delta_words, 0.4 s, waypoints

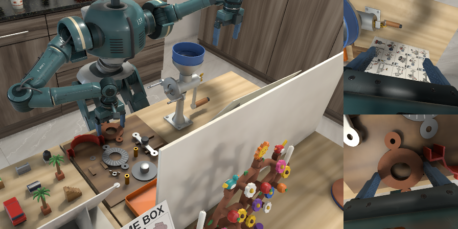R -191 871 982, 0 100 -1, -77 0 -64, 98. L 259 532 1193, 0 100 0, 77 0 64, 110. Base. Camera 1682, 4 62 78, 100 -7 0

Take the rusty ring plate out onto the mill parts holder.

R down 1 away 1 open 12 L right 0 B500500500
